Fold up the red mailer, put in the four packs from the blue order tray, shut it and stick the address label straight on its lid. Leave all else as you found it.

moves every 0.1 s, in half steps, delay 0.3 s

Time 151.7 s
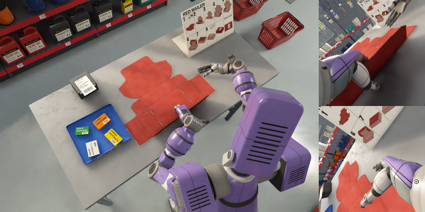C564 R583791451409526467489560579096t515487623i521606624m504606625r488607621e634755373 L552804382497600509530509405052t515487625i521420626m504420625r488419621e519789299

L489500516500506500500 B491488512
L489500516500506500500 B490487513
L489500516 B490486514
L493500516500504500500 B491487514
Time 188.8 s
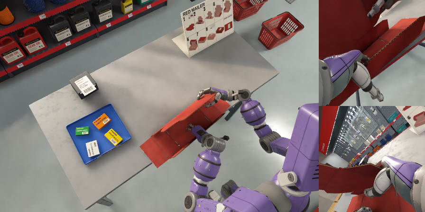C564 R578778394421517441441507580052t515513624i521580625m504580626r488581621e667788341 L572807353499600502551502414096t515512623i521394624m504392625r487393622e561788265

Lm502522503
hold
hold
R498500500
Rr500497500 Lm502523503
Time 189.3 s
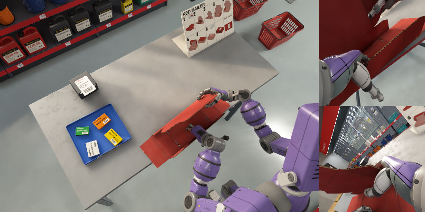C564 R578778394421517441441506580052t515513624i521580625m504580626r488580622e667788341 L572807353499600502551502414096t515512623i521394624m504392625r487393622e561788265

hold
Rr500498500
Lm502524503
hold
Rr500499500
hold
Lm502525503
Rr500499500
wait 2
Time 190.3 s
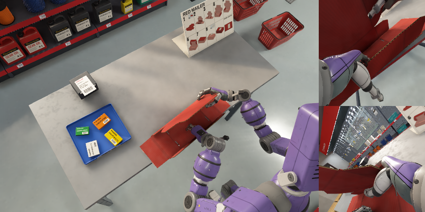C564 R578778394421517441441506580052t515513624i521580625m504580626r487580622e667788341 L572807353499600502551502414096t515512623i521394624m504392625r487393622e561788265

Lm502526503
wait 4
Rr500499500 Lm502526503
hold
hold
Lm502527503
Rr500499499
hold
hold
Rr500499500
Lm501527502
hold
hold
Rr500498501
Lm502527501
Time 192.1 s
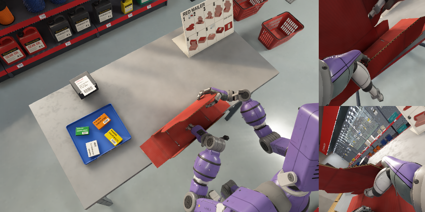C564 R578778394421517441441506580052t515513624i521580625m504580626r488581621e667788341 L572807353499600502551502414096t515512623i521394624m504393626r487393622e561788265

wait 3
Lm502524502
hold
Lm501523502
Rr500499499
